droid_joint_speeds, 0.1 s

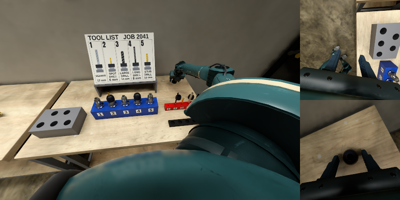R joints 56 65 -70 47 -109 46 33, 513 -690 824, 36 -35 -87, -70 -71 0, 61. L joints 93 49 -79 92 -88 103 -97, 493 266 1052, 0 0 -100, 64 -77 0, 50. Torso joints 401. Base. Head -40 46. Camera 91 -52 1331, 53 -45 -72, -64 -76 0

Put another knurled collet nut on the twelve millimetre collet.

[-0.01, -0.01, 0.00, -0.01, 0.00, -0.01, 0.00, 0.44, 0.00, 0.00, 0.00, 0.00, 0.00, 0.00, 0.00, 0.55, 0.000, 0.000, 0.000, 0.00, 0.00, 0.00]
